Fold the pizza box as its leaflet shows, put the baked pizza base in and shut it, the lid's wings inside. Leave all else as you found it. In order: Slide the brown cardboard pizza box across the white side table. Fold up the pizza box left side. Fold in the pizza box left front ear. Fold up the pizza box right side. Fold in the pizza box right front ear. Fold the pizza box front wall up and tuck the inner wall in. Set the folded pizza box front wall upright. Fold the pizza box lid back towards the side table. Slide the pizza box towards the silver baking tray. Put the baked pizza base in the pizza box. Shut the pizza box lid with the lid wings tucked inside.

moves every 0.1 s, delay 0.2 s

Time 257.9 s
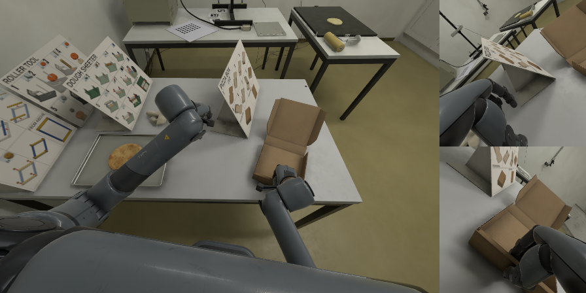C555 R548650319501600503534497594003t517536623i524556624m506555624r487554621e561615207 L480612356500600501471501404033t517487624i527420625m506456575r487459566e412605281

R466501506500515500500e494507529
R479501504500509500500e496504519
R492501501e499501507
hold
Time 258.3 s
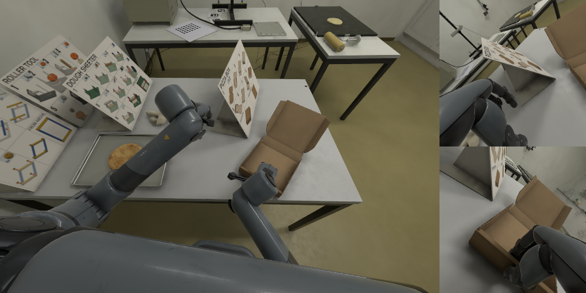C555 R533650322502600503554496584003t517536623i524556624m506555624r487554621e557618218 L480612355500600501471501404033t517487624i527420625m506456575r487459566e412605281

hold
Rt503520492i499488495m500493496r500497499
Rt501507498i500496499m500497499r500499500
Rt500499500i500501500m500501500r500501500
Ri500502500m500502500r500502500
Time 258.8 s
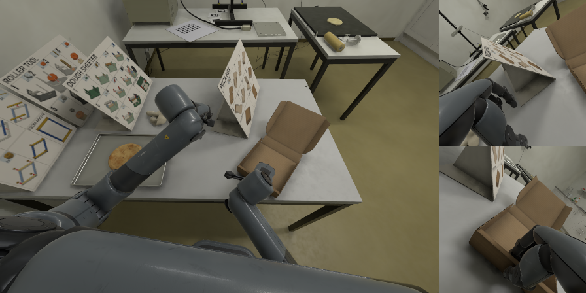C555 R532650322501600503555497584004t517535623i524556624m506555624r487554621e557618220 L480612356501600501471501404033t517487624i527420625m506456575r487459566e412605281

Rt500499500i500502500m500502500r500502500
Rt500498500i500502500m500502500r500503500
Rt500495500i501505500m500507500r499507500
Rt500489500i501512500m500512500r499508499
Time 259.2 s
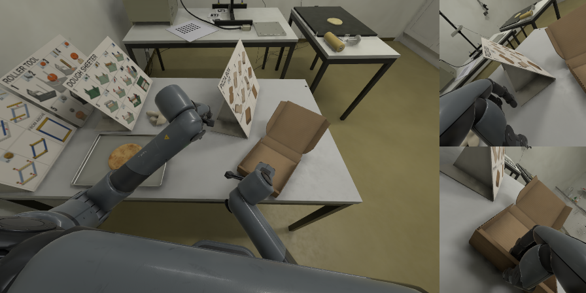C555 R532650322501600503555497584008t517533624i525559625m506558624r487556621e557618220 L480612355501600501471501404033t517487624i527420625m506456575r487459566e412605281

Rt500488500i501513500m500512500r499512500
Rm500510500r499510500
Rr499509501
hold
